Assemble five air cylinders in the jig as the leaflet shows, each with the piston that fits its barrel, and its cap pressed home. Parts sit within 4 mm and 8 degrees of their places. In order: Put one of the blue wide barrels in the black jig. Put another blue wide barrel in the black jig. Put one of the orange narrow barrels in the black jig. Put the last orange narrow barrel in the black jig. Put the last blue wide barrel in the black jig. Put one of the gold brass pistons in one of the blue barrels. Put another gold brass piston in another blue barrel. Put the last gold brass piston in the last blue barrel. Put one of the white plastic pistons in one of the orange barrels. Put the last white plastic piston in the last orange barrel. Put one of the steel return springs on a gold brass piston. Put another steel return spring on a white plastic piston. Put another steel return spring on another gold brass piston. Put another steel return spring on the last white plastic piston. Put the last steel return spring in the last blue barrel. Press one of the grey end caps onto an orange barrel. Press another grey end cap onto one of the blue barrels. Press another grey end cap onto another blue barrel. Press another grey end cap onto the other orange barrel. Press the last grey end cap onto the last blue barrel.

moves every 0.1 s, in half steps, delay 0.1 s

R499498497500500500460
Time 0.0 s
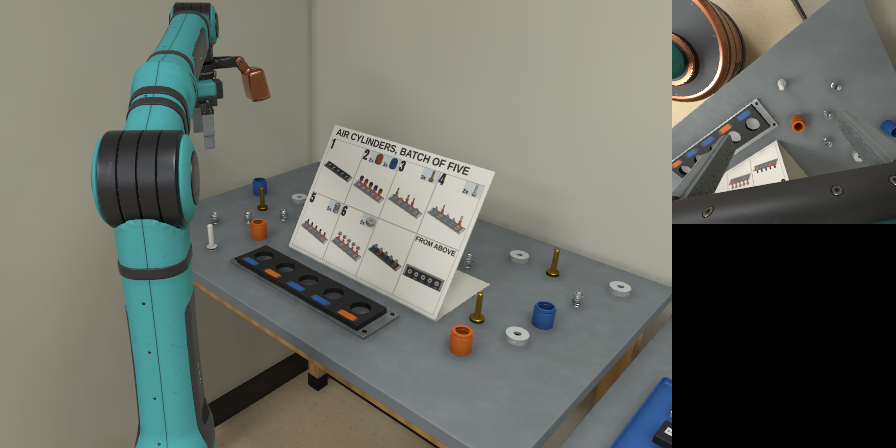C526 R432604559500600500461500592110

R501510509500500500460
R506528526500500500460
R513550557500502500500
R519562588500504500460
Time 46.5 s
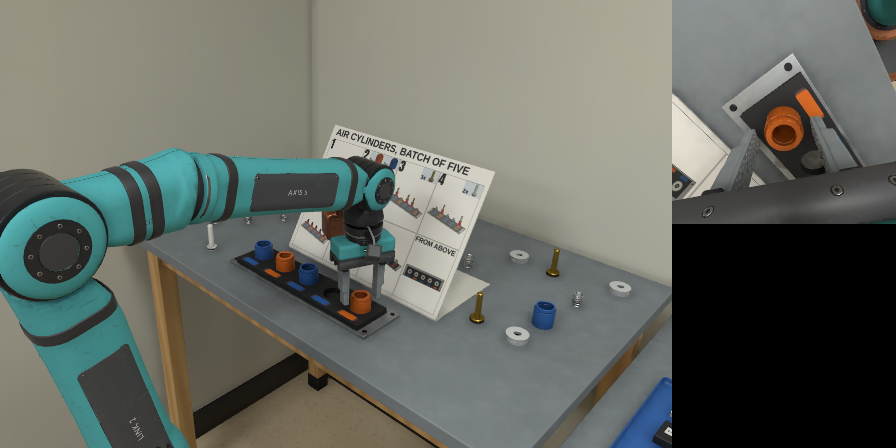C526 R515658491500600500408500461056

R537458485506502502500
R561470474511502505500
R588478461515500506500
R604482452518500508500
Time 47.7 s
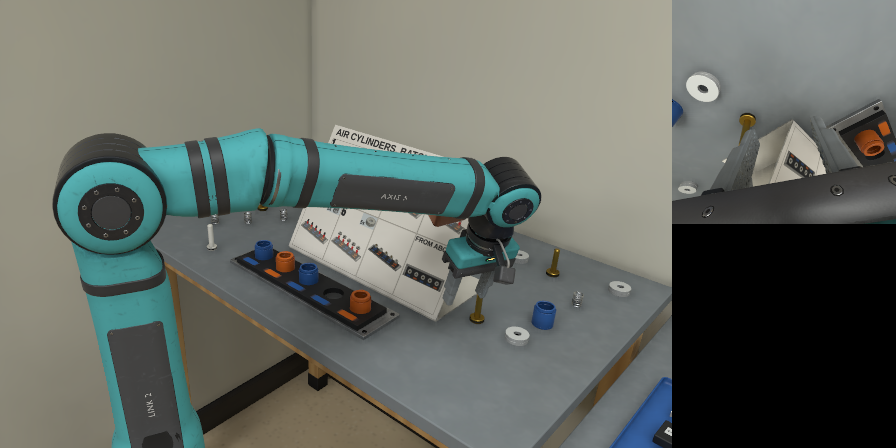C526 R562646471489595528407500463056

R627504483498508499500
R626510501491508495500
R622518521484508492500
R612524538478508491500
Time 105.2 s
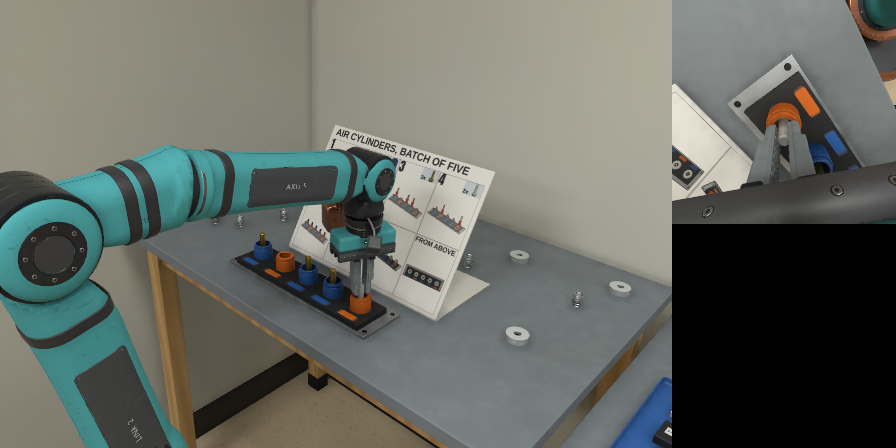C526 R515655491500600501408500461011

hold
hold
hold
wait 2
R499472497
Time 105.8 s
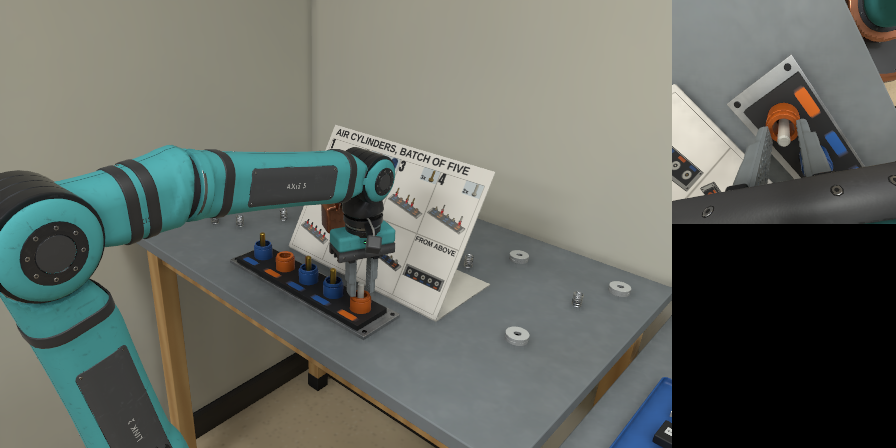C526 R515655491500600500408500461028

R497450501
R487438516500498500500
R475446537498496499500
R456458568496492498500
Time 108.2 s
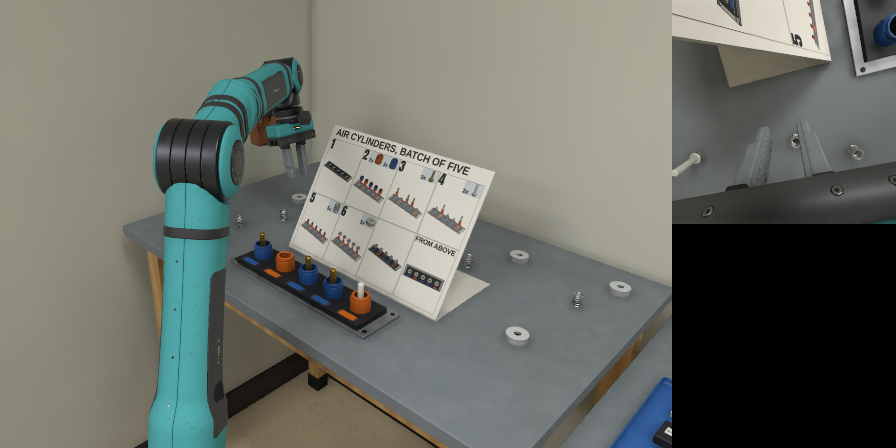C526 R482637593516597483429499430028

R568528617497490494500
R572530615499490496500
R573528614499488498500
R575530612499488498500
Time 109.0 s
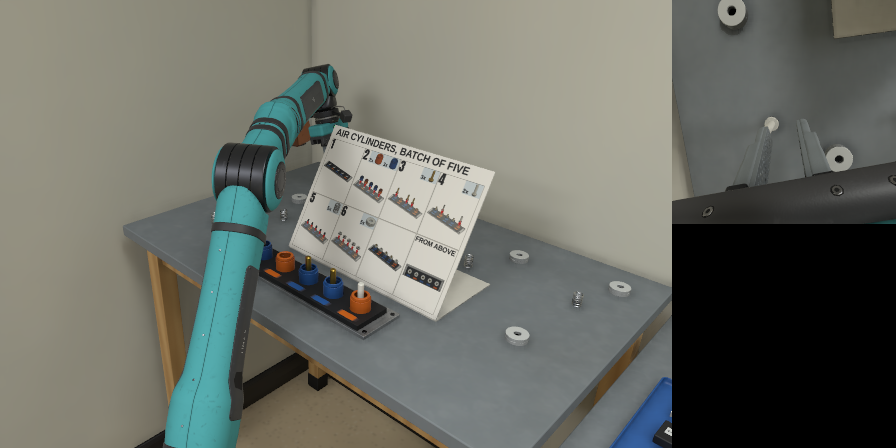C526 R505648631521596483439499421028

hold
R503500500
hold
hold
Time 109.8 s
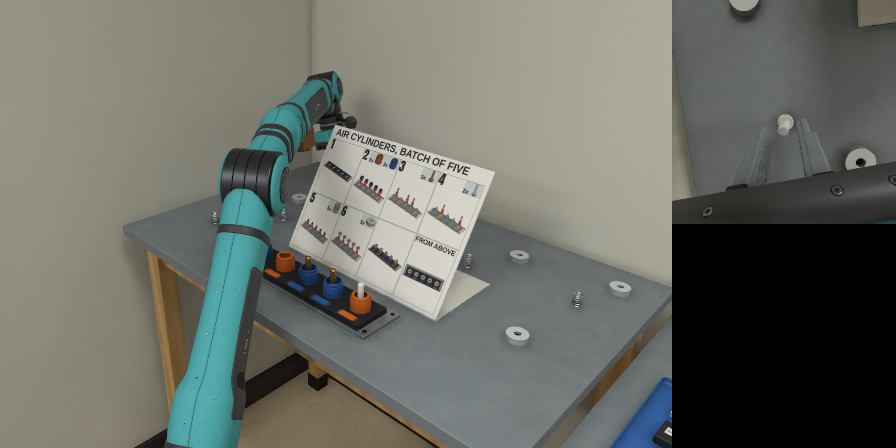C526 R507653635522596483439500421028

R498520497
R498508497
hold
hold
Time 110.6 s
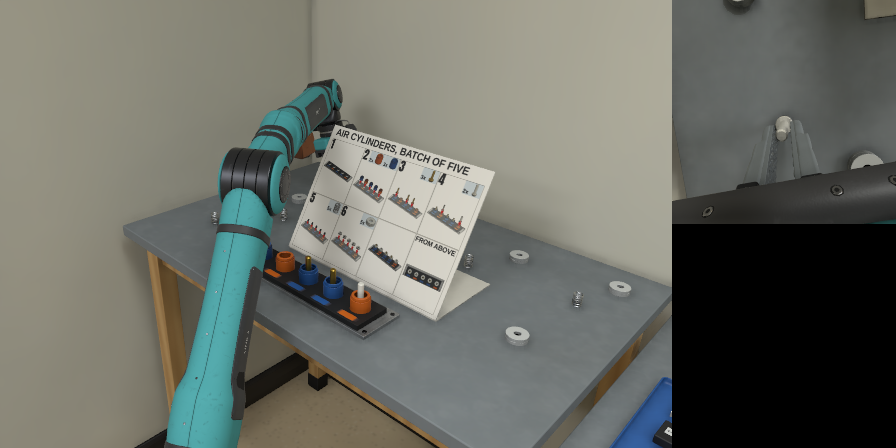C526 R507657635522596483439500421012

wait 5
R498494497
hold
hold
R496478491
R490460480500502500500
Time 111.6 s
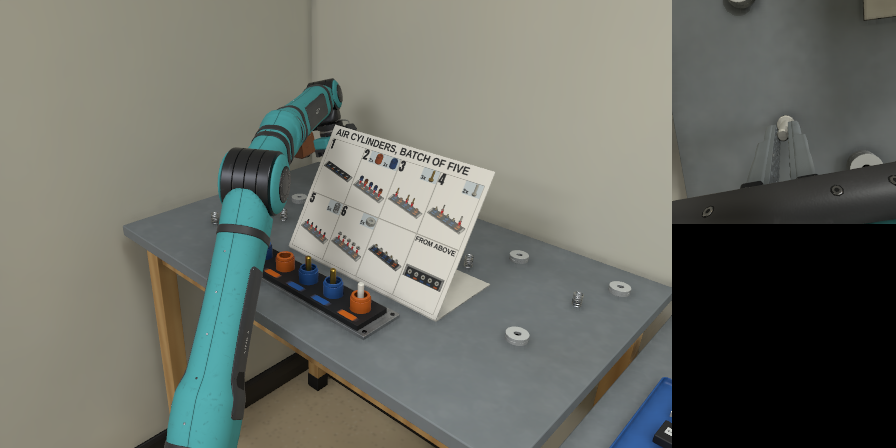C526 R507657635522596483439500421011

R472444451499506498500
R451440422499512498500
R431448397499516498500
R421454384500518500500
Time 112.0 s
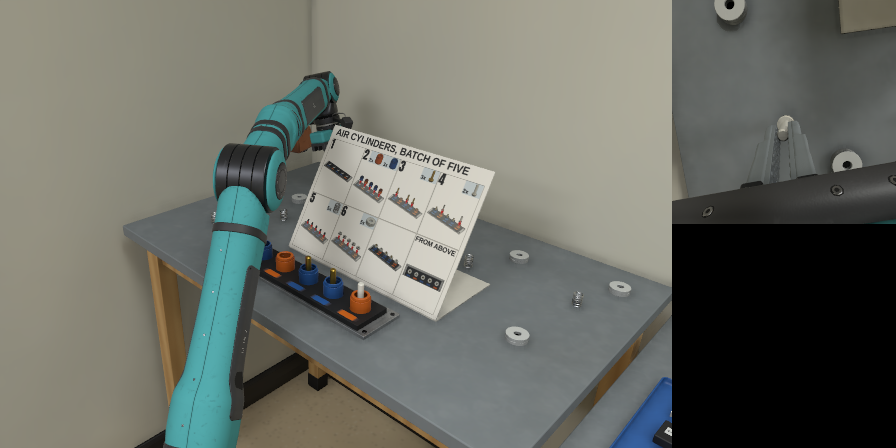C526 R504650629522596482437500422011

R420466382500520500500
R422472380500520500500
R423478378500520500500
R422480375501520501500
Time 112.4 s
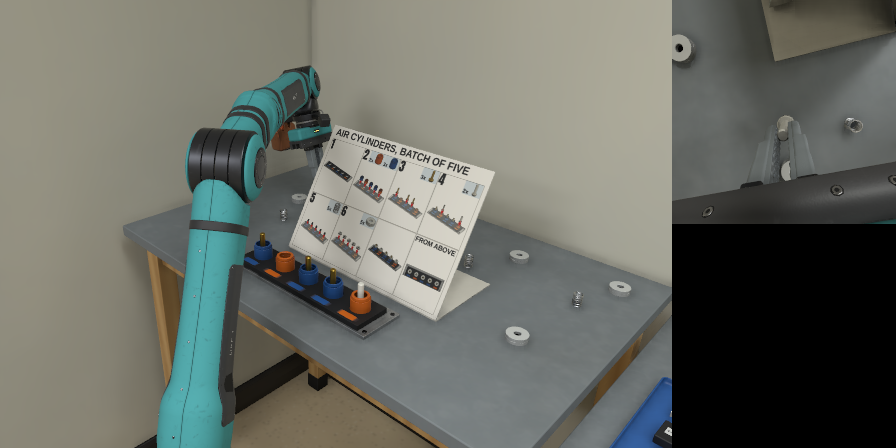C526 R491644609520596480429500430011

R427480372503518503500
R431478369504518504500
R438480365505518507500
R447482361503520505500
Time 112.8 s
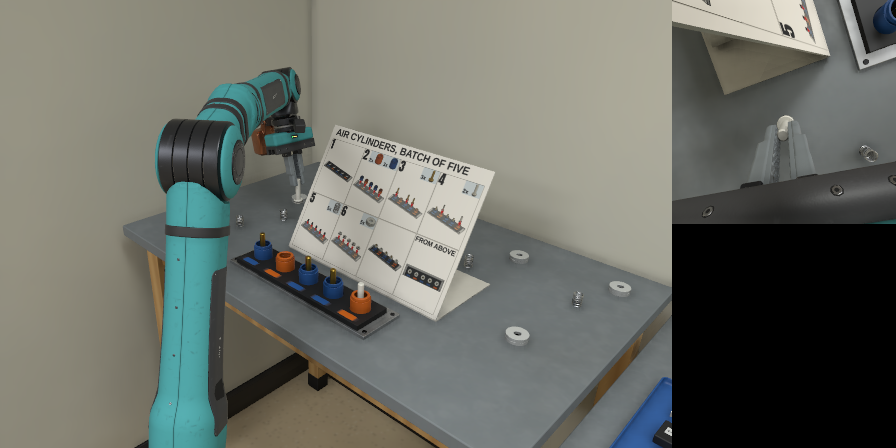C526 R479641588517596479422501438011

R462486358502520504500
R477488353502520501500
R496492353500518500500
R512496355498518499500
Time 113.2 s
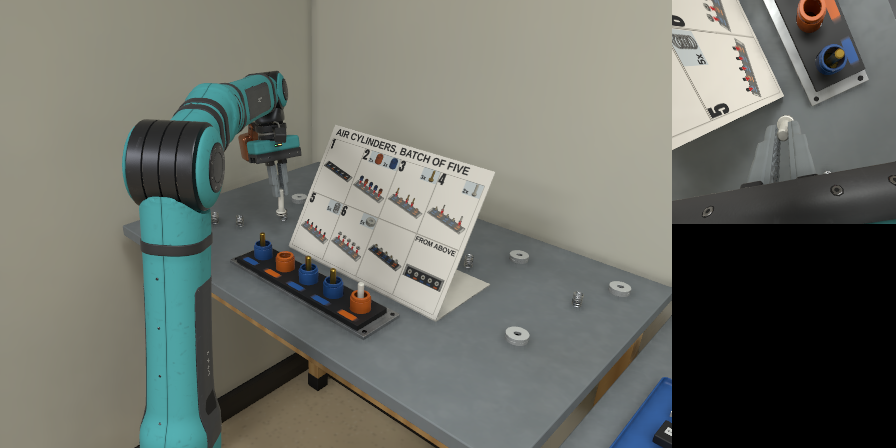C526 R471639565513597479415500447011

R523502357497518498500
R528508361495518497500
R525514379495514497500
R520516409496510498500
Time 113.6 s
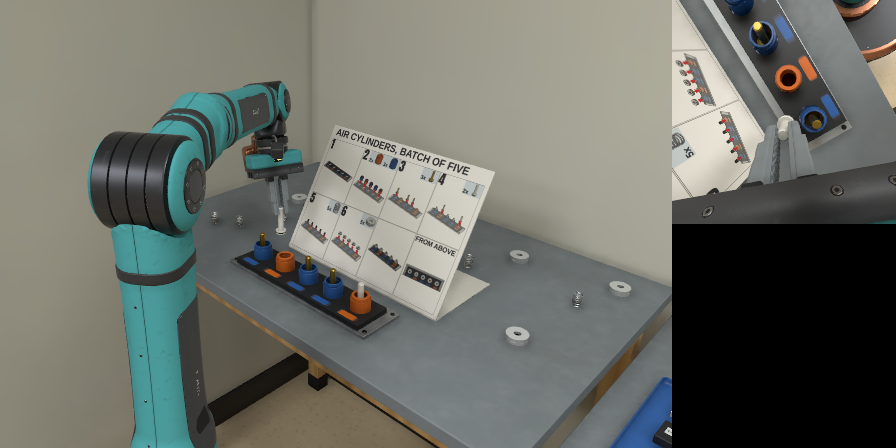C526 R474640541511597477410500457011

R510512447498506499500
R505506476
hold
hold
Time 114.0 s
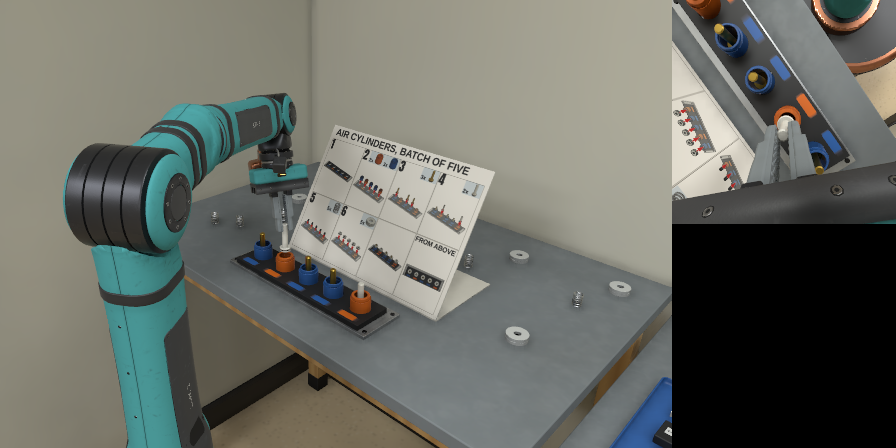C526 R477642529511596475408500461011

hold
R497512497
R495528496
R495544496
R497548497
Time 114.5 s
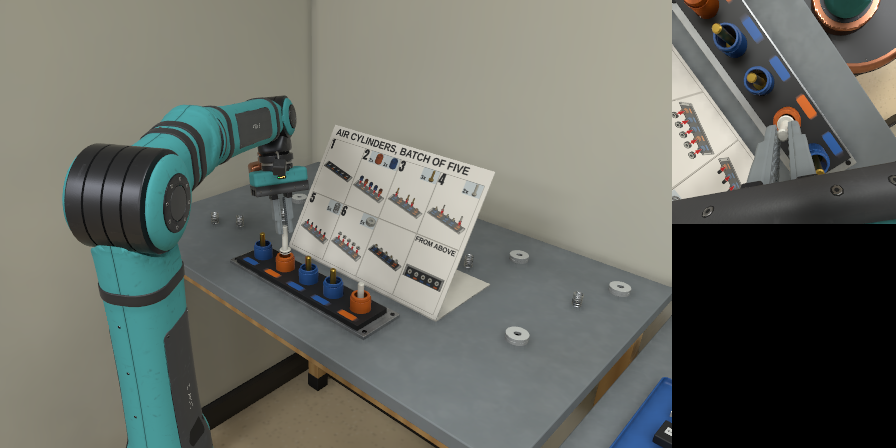C526 R477644529511596475408500461011

R497546497
R497540497
R497528497
hold
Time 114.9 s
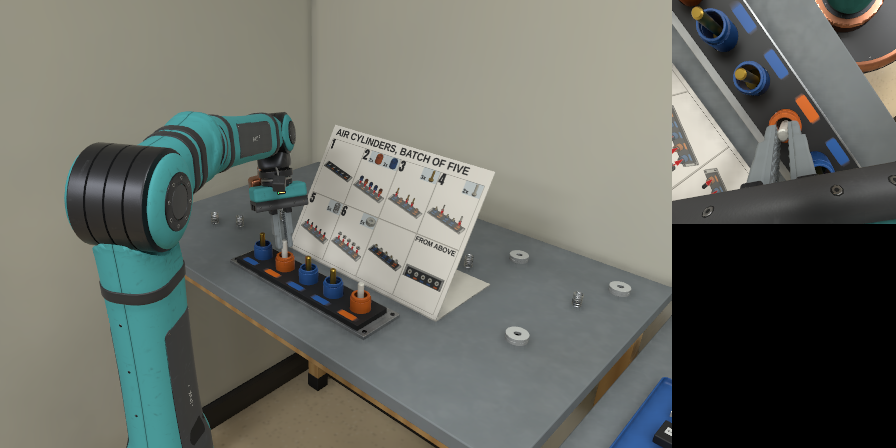C526 R476653528511596475408500461011

hold
hold
R499500497499500502517
hold
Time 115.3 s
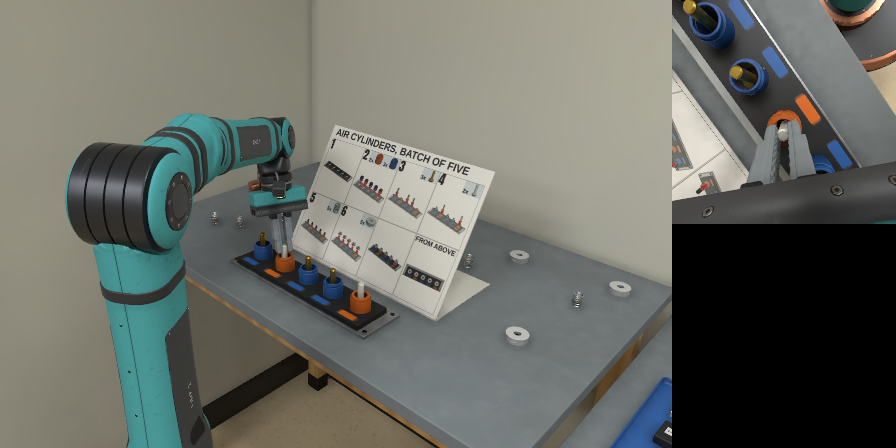C526 R476654528511596475408501461011

hold
hold
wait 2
R499470497
R498446499
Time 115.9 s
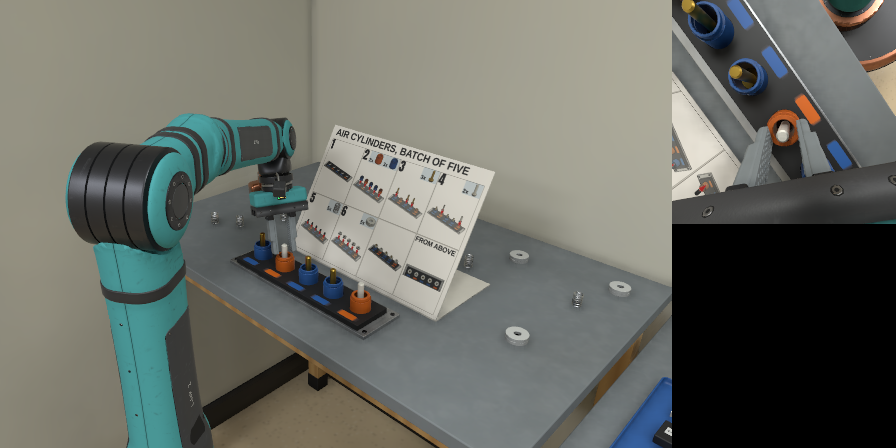C526 R476655528510596475408500461028

R490436513
R477450531504500502500
R453472564507500503500
R432488590511500505506
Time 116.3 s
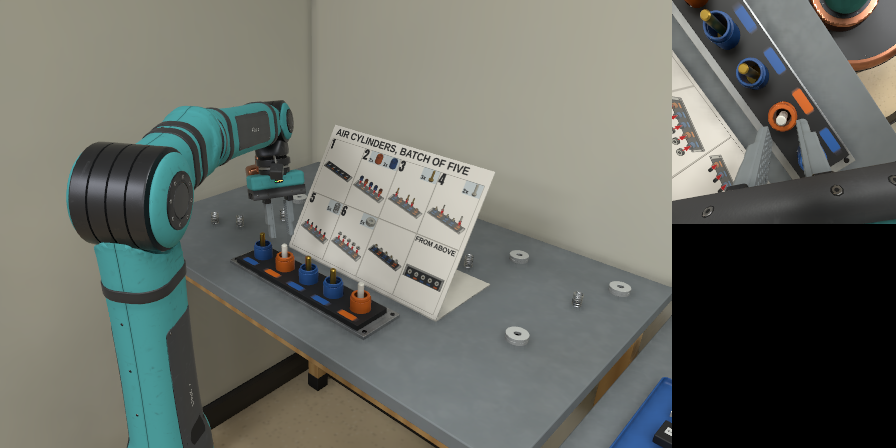C526 R474646532510597476408500461028

R417504605514500504500
R411516609513500506500
R411522609513500506500
R411524609513500506500
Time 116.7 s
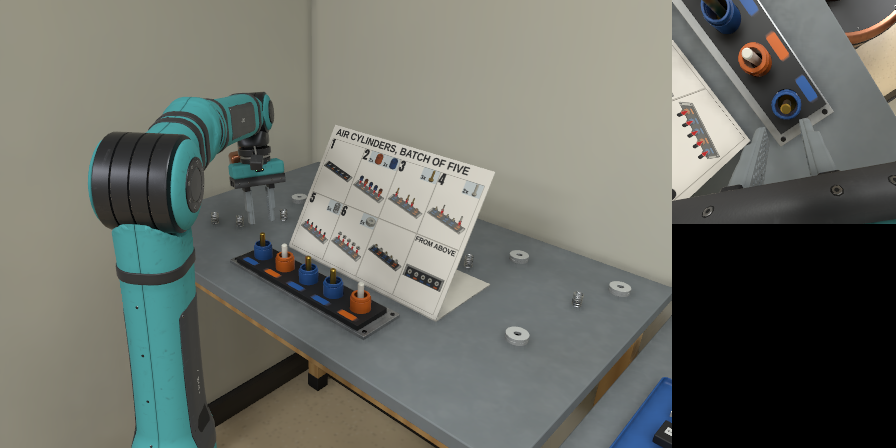C526 R461647549508598482408500461034

R412524609515500507500
R414524608515500507500
R414524609515500507500
R417526610515500506500
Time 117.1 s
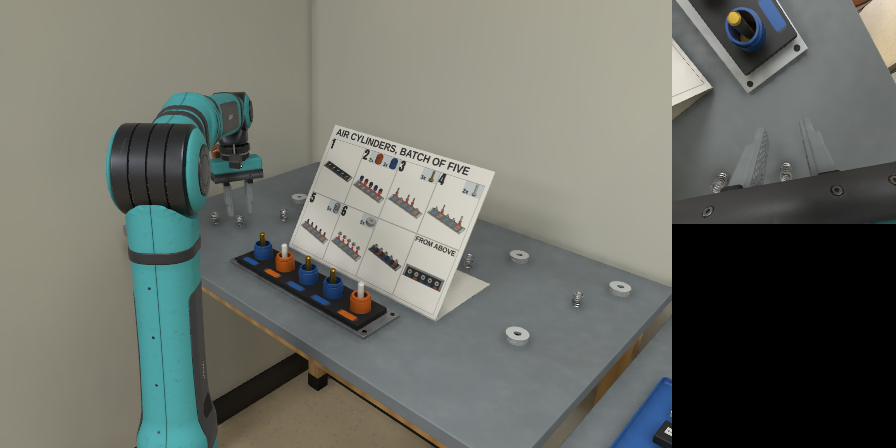C526 R446651568504599489408500461034

R417526610515502506500
R419526605515500506500
R430526585511500505500
R449526563509500504500
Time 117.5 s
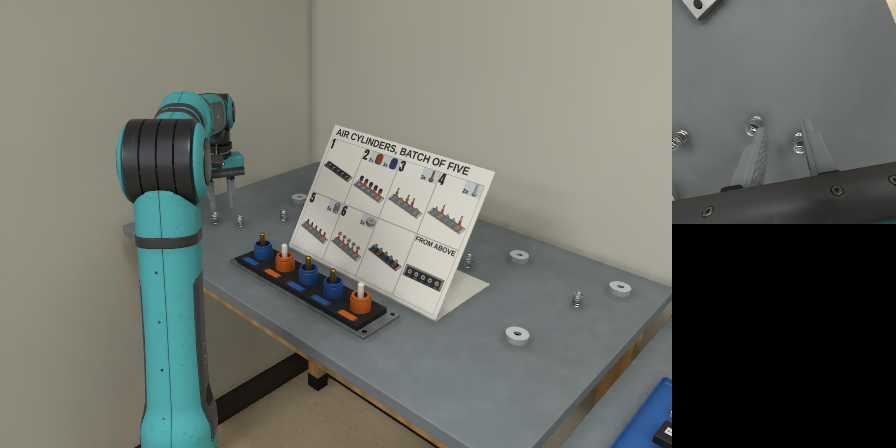C526 R433656586501600497408500461034

R470520535
hold
hold
hold
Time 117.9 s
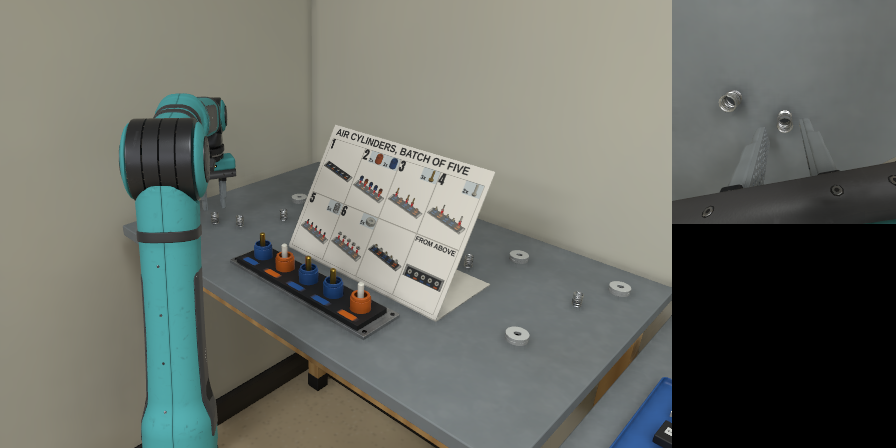C526 R427659593500600499408500461034

R498502499
R497508501
R497520501
R498526499
R499522497
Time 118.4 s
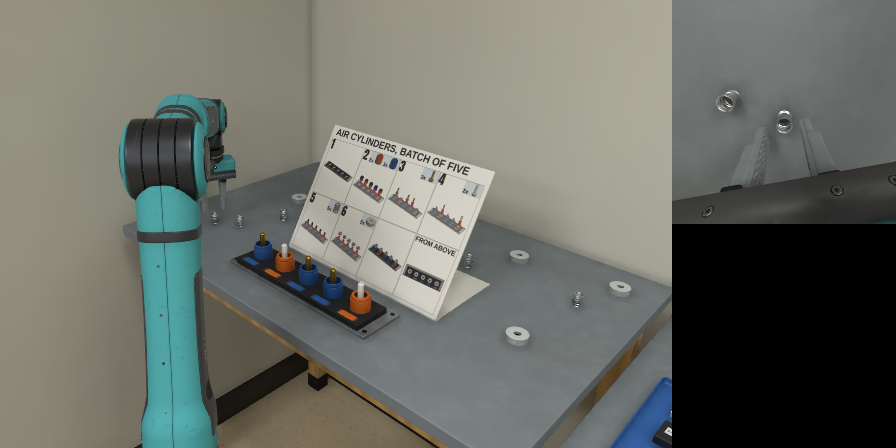C526 R427660593500600500408500461034

hold
hold
hold
R499498497500500500477
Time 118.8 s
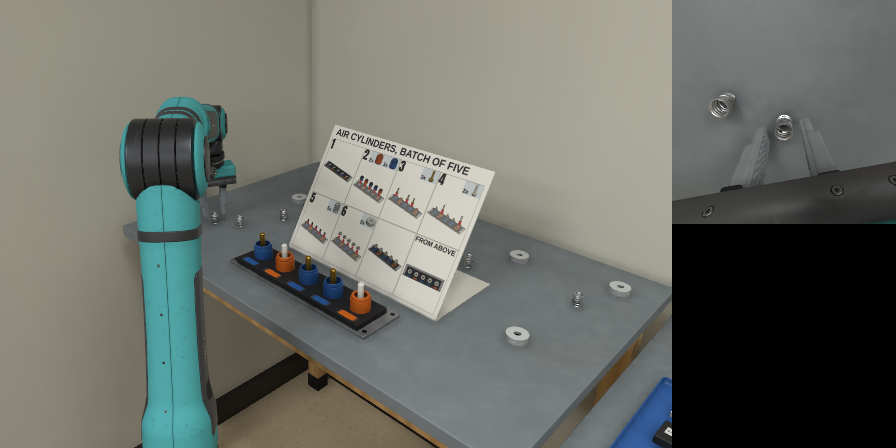C526 R427664593500600500408500461034

hold
hold
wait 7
R503480493
R509460484
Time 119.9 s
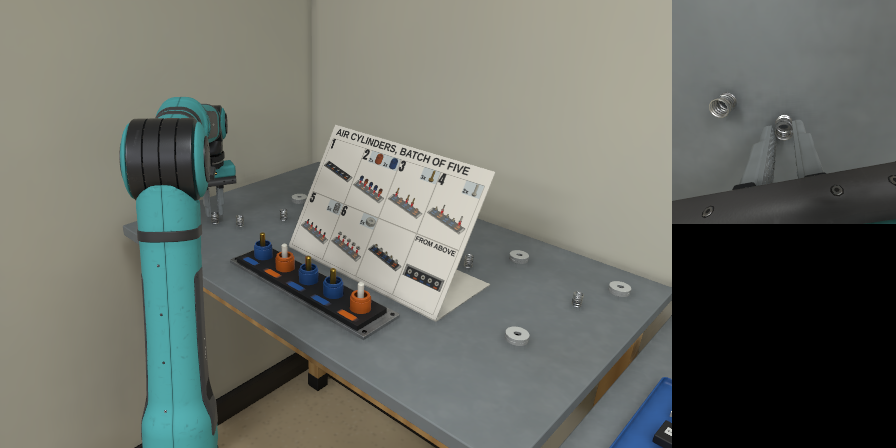C526 R427664593500600500408500461019

R527444457
R547442431
R566448406
R575454393
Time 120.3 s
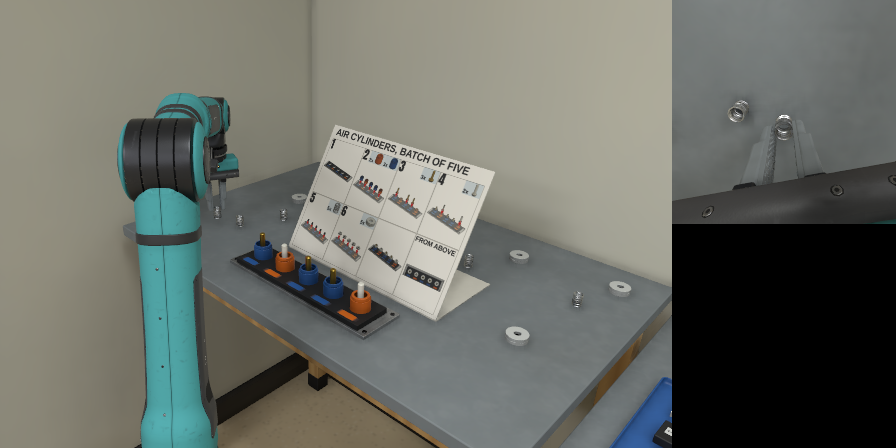C526 R431657588500600500408500461019

R580458388
R581458384
R579458384
R577460385
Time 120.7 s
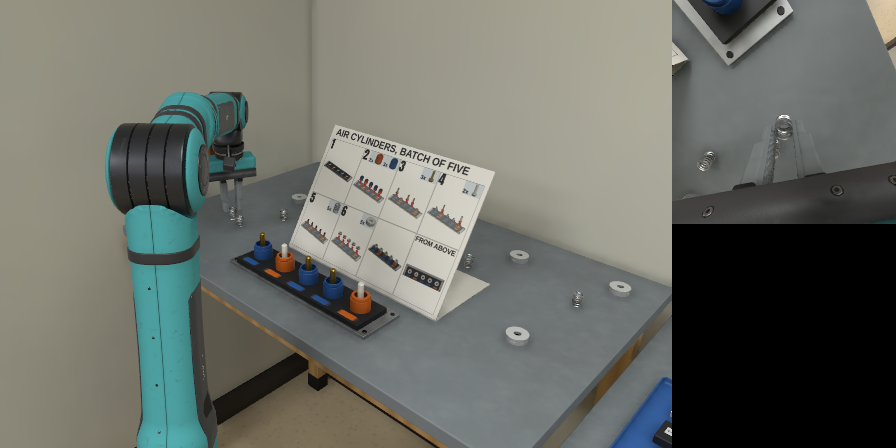C526 R444650570499600500408499461019

R577462385
R578466387
R566478404
R548492427
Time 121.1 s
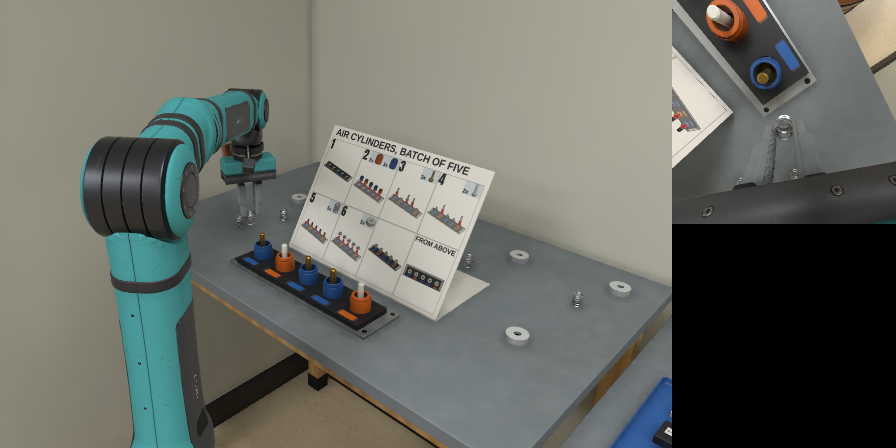C526 R457643551499600500408499461019

R524502458
hold
hold
hold
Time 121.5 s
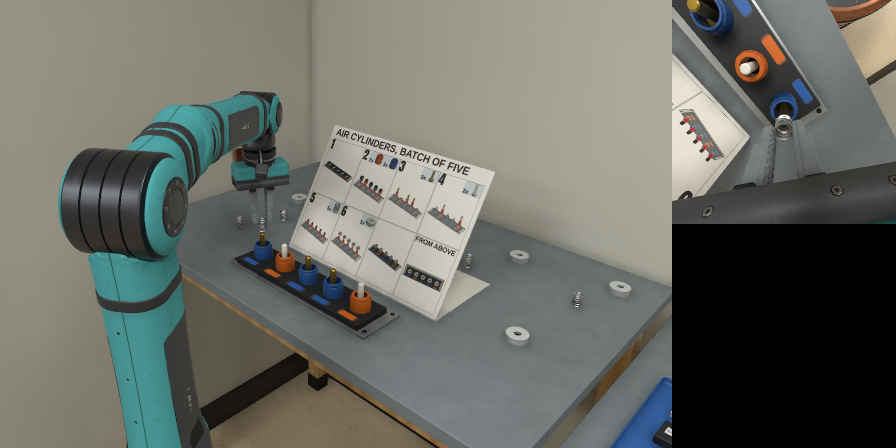C526 R464643541500600500408500461019

R499502502
R499508502
R499520502
R498532499
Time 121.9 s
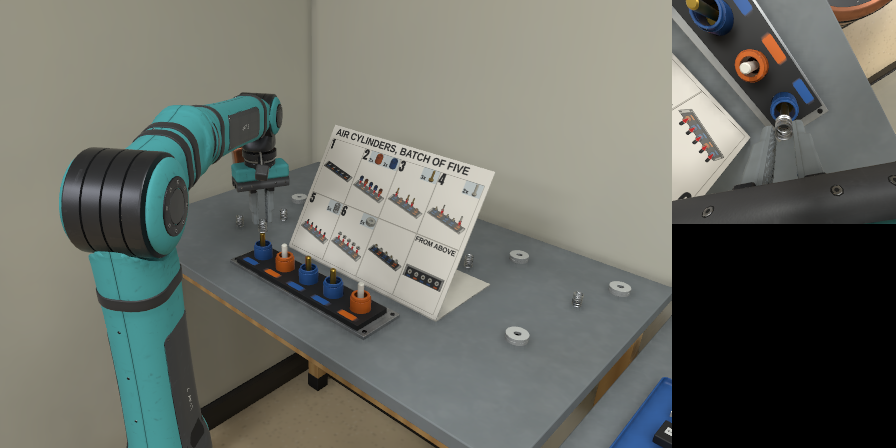C526 R464644542500600499408500461019

R498542499
R498546499
R500546500
R499542497
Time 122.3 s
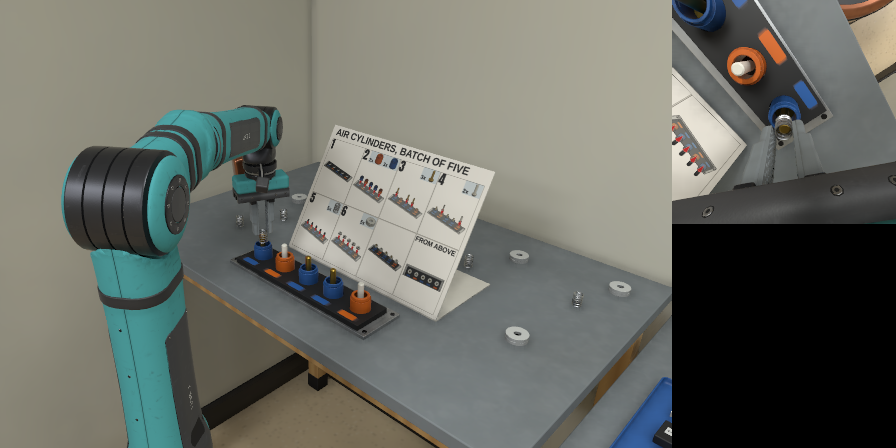C526 R464651542500600499408500461019

R499528497
R499512497503500499500
R499502497
hold
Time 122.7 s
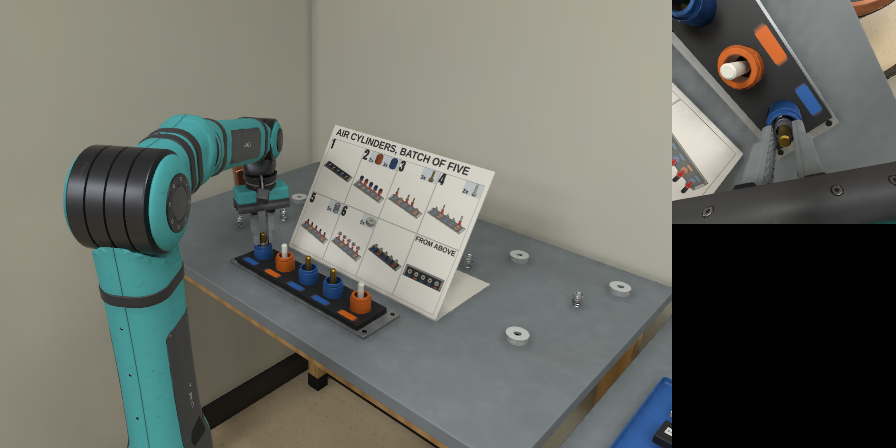C526 R464656542500600500408500461019

hold
R499498497500500500515
hold
hold
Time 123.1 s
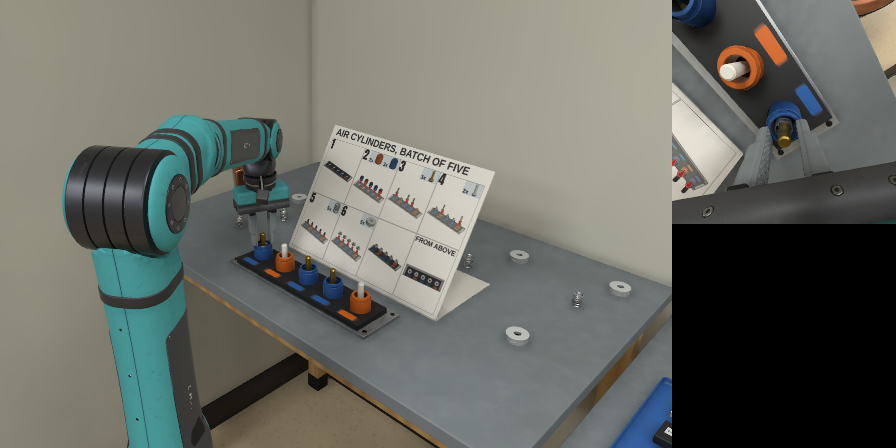C526 R464656542500600500408500461034

hold
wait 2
R501470498
R501448498
R497438507
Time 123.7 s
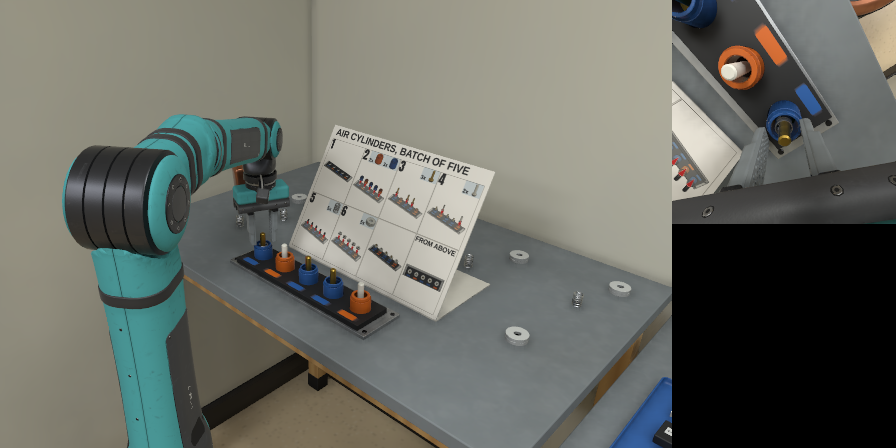C526 R464655542500600500408500461034

R488454523
R474482556
R461504588
R452520610
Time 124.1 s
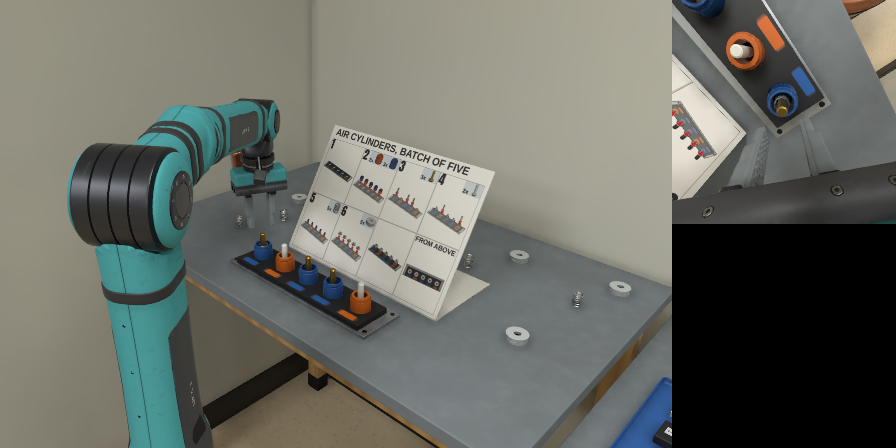C526 R461648548500600500408500461034

R448526619
R445528620
R445530620
R445530620
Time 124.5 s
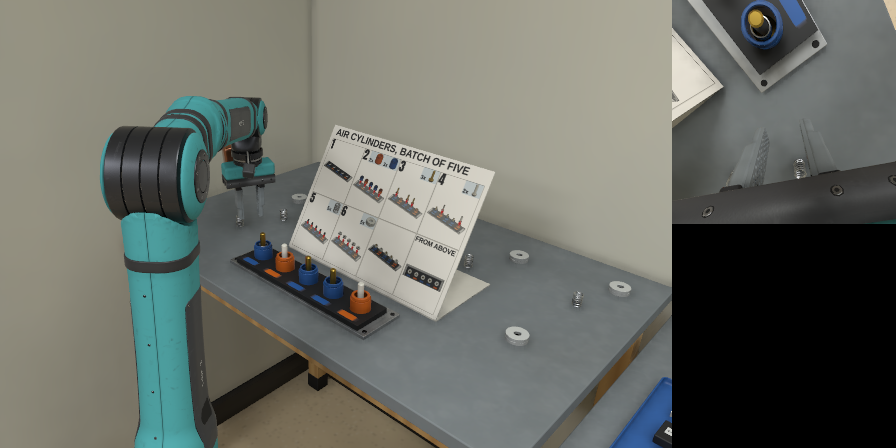C526 R453652568500600500408500461034

R449530615
R459530593
R473528565
R485518531
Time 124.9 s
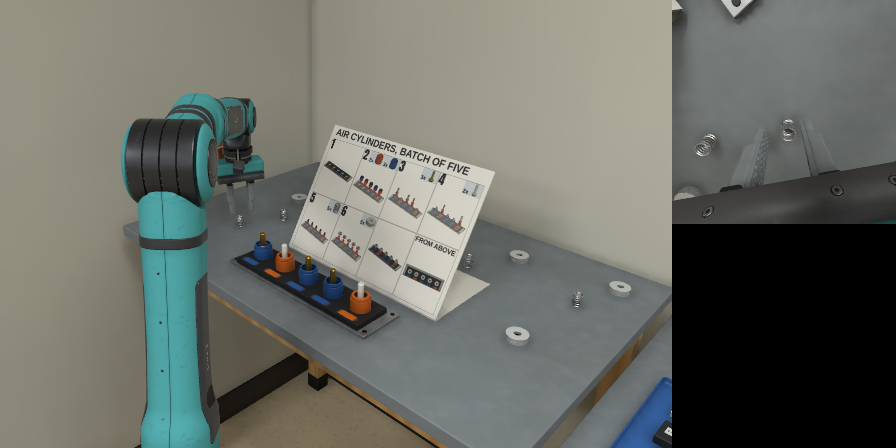C526 R445658587500600499408500461034

R495506511
hold
hold
R499508497
R497516497
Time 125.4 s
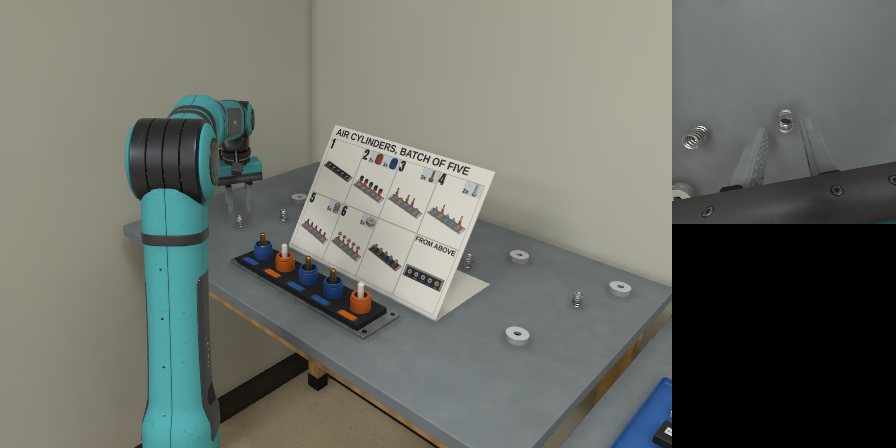C526 R444660589500600500408500461034

R497522497
R497520497
R497512497
hold
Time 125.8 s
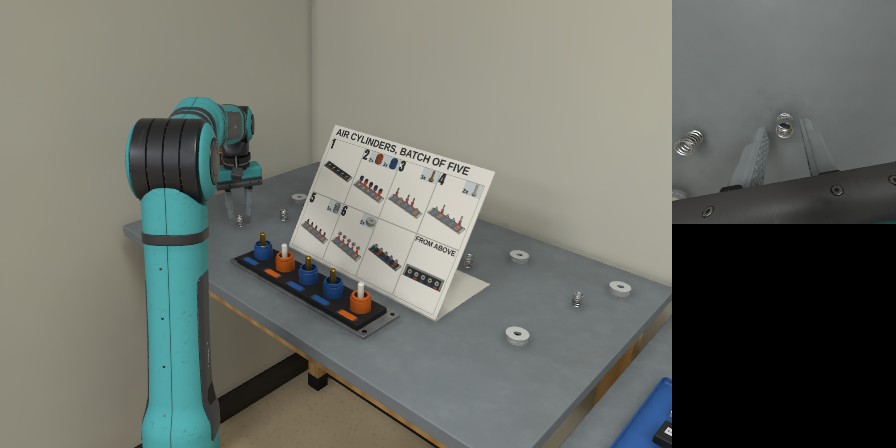C526 R444663589500600500408500461034

hold
R499498497500500500476
hold
hold
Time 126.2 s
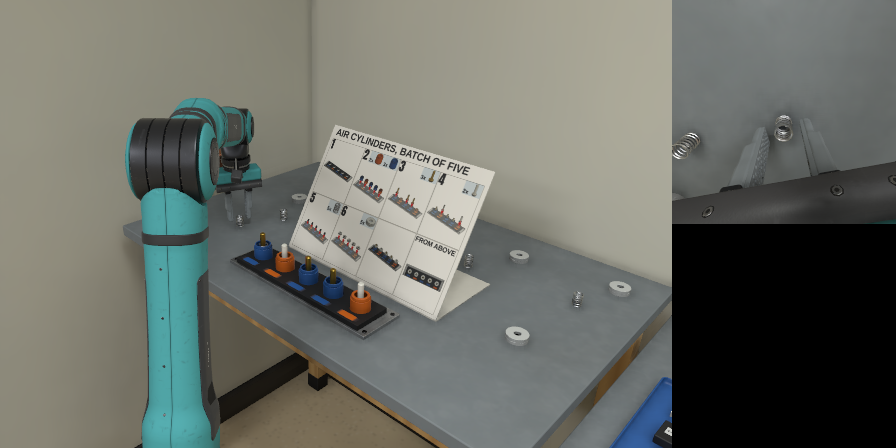C526 R443664589500600500408500461026

hold
hold
R499496497500500500492
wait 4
R502478494
R508460486
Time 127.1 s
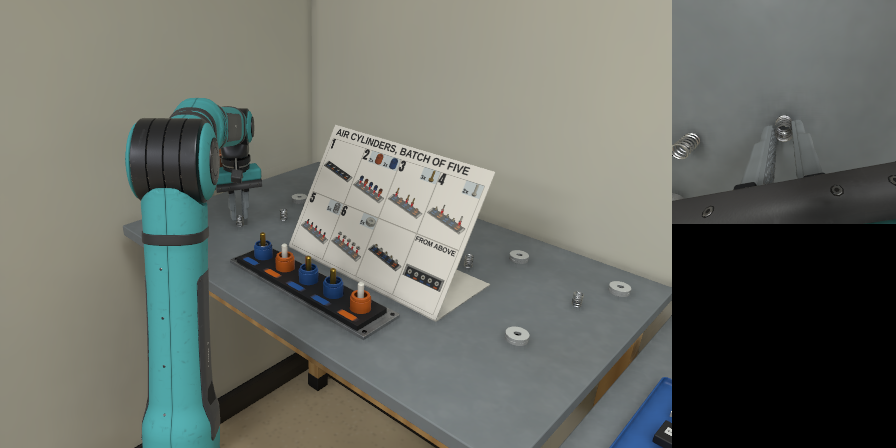C526 R443664589500600500408500461018

R523442462
R537440433
R553444410
R560452397
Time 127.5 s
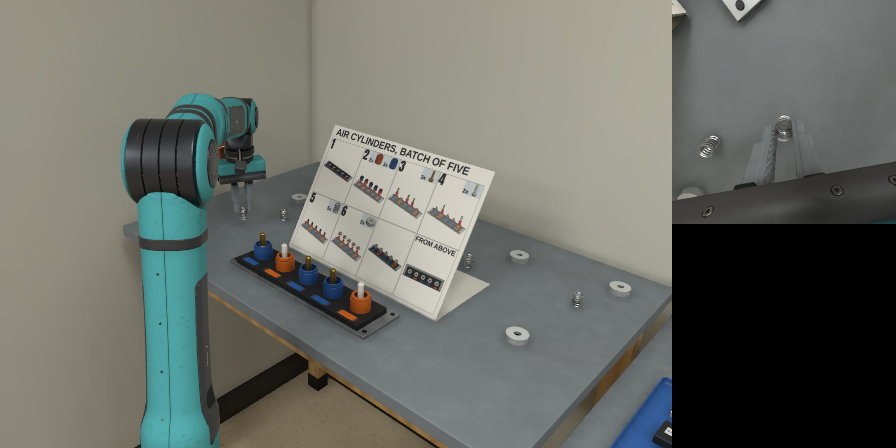C526 R448656582500600500408500461018

R567458392500500500500
R567464387
R568464385
R566462384
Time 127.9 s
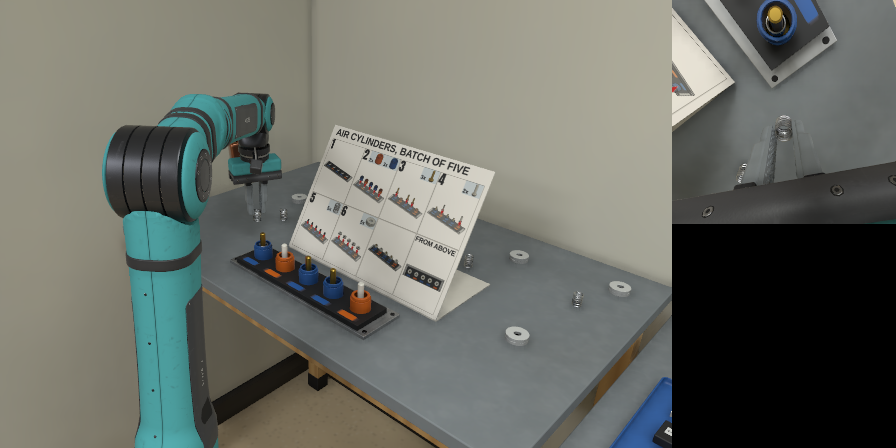C526 R459649565499600501408500461018

R566462384
R563464381
R556470378
R547478379
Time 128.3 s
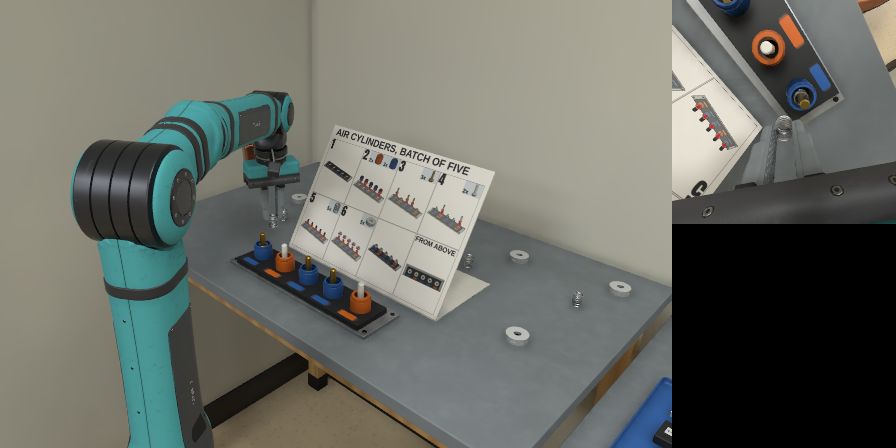C526 R470643545499600501408500461018

R534494399
R525506426
R514508460
R505506483
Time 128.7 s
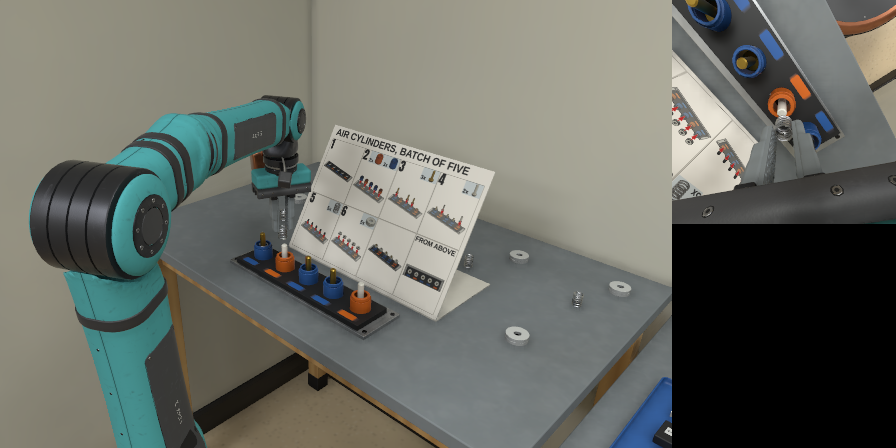C526 R476643529500600500408500461018

hold
hold
hold
R500514500
R499530502
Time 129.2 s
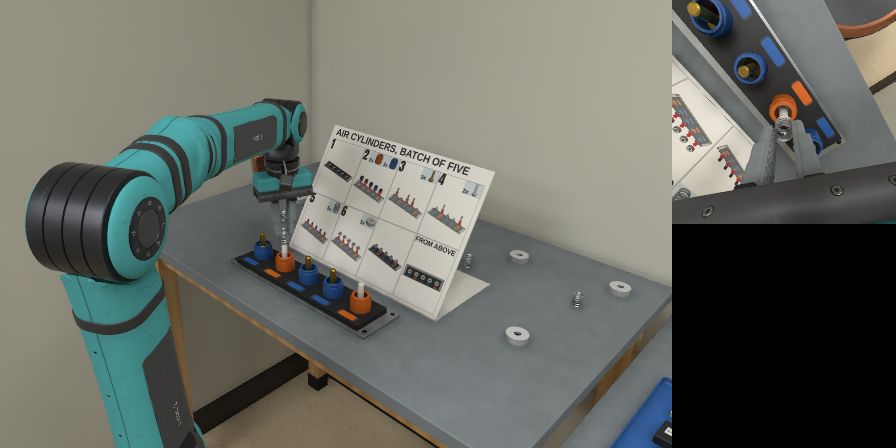C526 R476643528500600500408500461018

R499546502
R498548499
R499548497
R501546498
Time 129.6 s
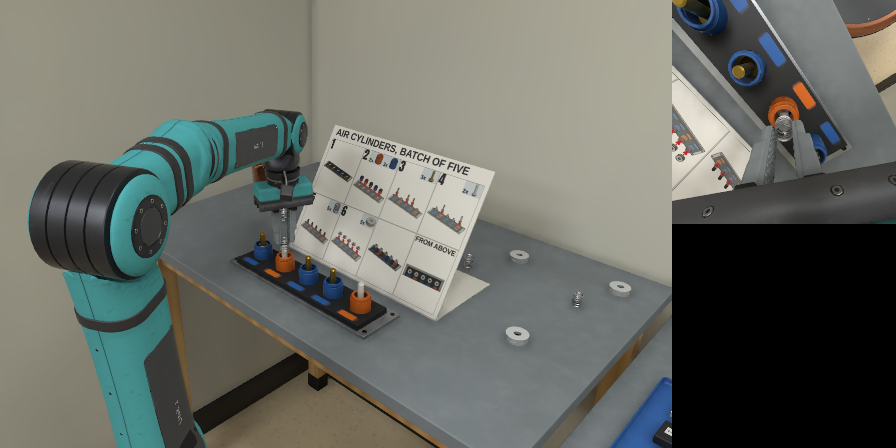C526 R476650529500600500408500461018

R500532500
hold
hold
hold
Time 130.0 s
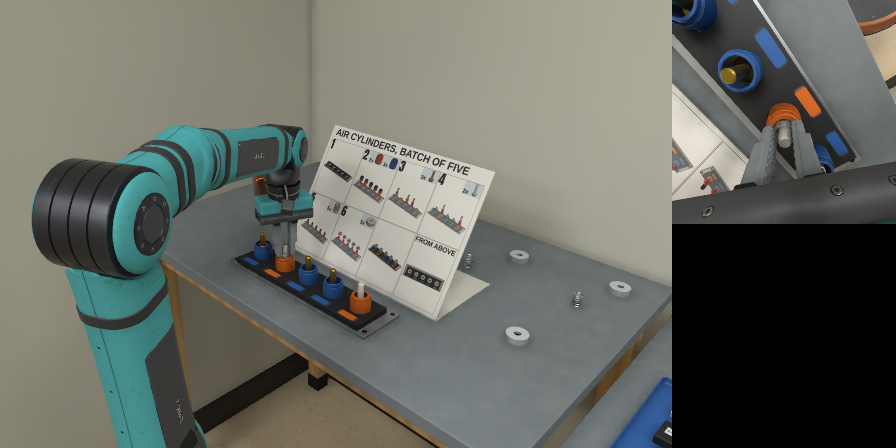C526 R476656529500600500408500461018

R499496497500500500516
hold
hold
hold
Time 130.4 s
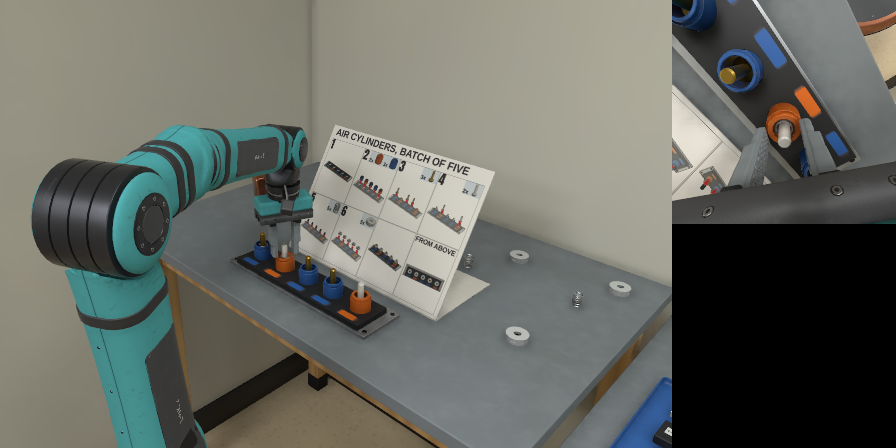C526 R476656529500600500408500461034

hold
hold
R501474498
R500450500
R495438511
